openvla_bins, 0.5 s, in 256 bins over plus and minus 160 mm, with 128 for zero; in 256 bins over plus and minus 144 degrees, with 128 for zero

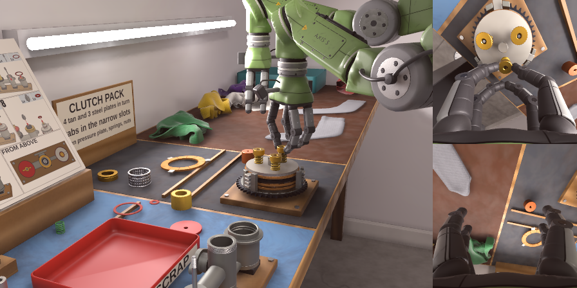R 111 -112 1205, 1 96 29, -14 29 -95, 126, tips 18 -74 147, 18 74 147, -18 74 147, -18 -74 147. L 158 1 959, 2 96 29, -45 -26 85, 18, tips 18 17 146, 18 -17 146, -18 -6 143, -18 6 143. Base. Camera 391, -1 -96 -29

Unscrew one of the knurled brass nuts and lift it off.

128 128 128 128 128 128 255 128 128 128 128 128 128 128 128 128 128 128 128 115 126 135 127 76 112 6 128 128 128 128 128 128 128 128 128 128 128 128 128 128 128
